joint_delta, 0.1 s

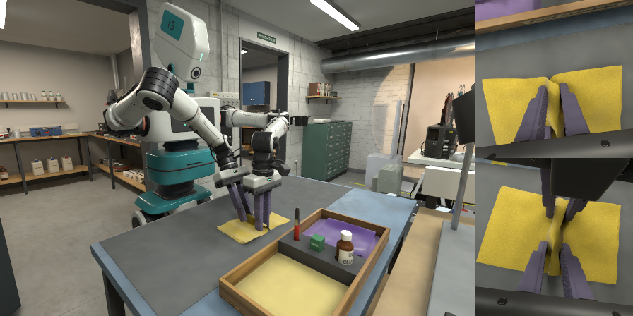R joints 108 4 -122 116 -115 67 122, 422 -7 20, 47 -1 -88, -3 -100 0, 22. L joints 88 7 -98 74 90 -82 -114, 491 -11 16, 0 0 -100, -3 -100 0, 21. Torso joints 368. Base. Camera 892 -532 364, -68 70 -20, 72 70 -1

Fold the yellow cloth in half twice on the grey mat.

R497500497496501497497499 L496499497496499502498504 B500500500
